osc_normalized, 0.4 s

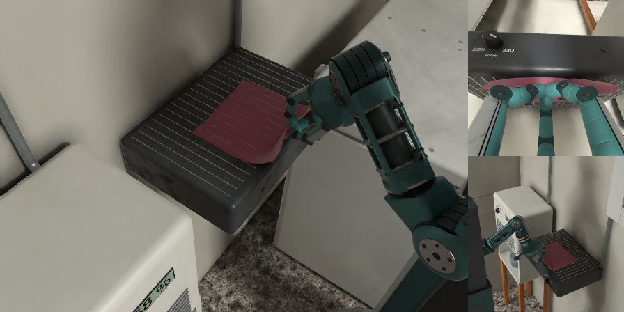R -78 -422 1036, 2 -55 -84, 88 -38 27, 0, tips 0 -8 147, 6 4 147, -7 4 147. Camera 467 -192 1618, -54 -37 -76, -58 81 2

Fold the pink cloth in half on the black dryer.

[0.021, -0.303, 0.018, 0.182, 0.013, 0.038, 0.71, 0.000, 0.000, 0.000, 0.000, 0.000, 0.000, 0.000, 0.000, 0.000]
